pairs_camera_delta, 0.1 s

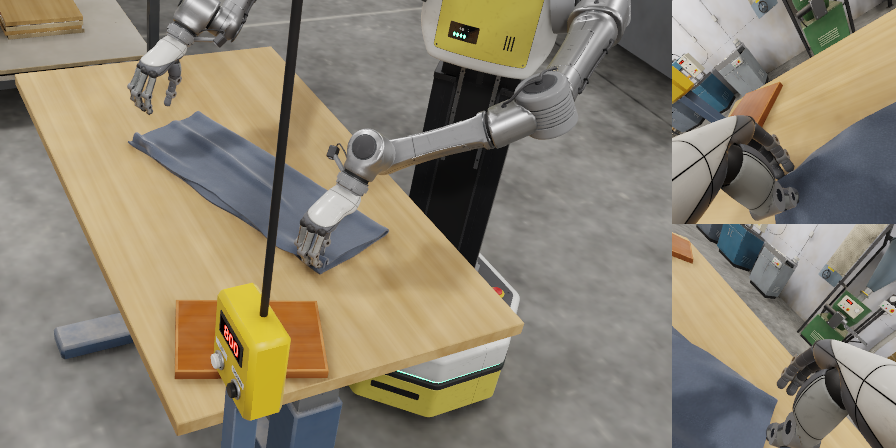R -400 -270 2042, -18 83 53, -64 32 -70, 44, tips 14 21 134, 25 81 135, 6 81 135, -11 82 131. L -42 57 1802, -13 80 58, 65 -38 66, 19, tips 16 -33 134, 25 -68 135, 7 -68 136, -11 -69 131. Camera 1143, 13 -80 -59

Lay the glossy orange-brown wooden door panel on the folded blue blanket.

R: position x=+0 y=+0 z=+0 grip=+1 thumb thumb_x=+0 thumb_y=+0 thumb_z=+0 index index_x=+0 index_y=+0 index_z=+0 middle middle_x=+0 middle_y=+0 middle_z=+0 ring ring_x=+0 ring_y=+0 ring_z=+0 | L: position x=-2 y=+1 z=-3 grip=+3 thumb thumb_x=+0 thumb_y=+1 thumb_z=+0 index index_x=+0 index_y=-1 index_z=+0 middle middle_x=+0 middle_y=-1 middle_z=+0 ring ring_x=+0 ring_y=-1 ring_z=+0
